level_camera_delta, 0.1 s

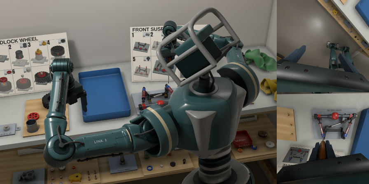R 117 1031 1660, 0 100 0, -92 0 -39, 20. L -283 905 1139, 0 100 0, 79 0 62, 110. Base. Camera 1213, -2 58 81, 100 3 0

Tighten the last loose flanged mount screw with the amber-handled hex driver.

R503498490500446500495 L500500500 B500500500
